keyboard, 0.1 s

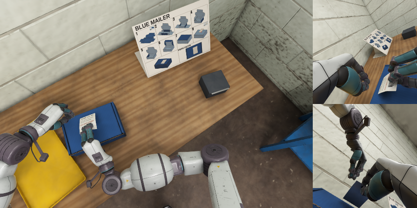R -305 825 171, -37 37 85, -16 -93 34, 0, tips 22 51 152, 29 66 154, 6 65 154. L -388 794 222, 11 95 29, -36 31 -88, 0, tips 21 -54 152, 31 -65 154, 6 -61 153. Base. Camera 978, 0 94 33, 100 0 0

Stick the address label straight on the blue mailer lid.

R> f4 s1
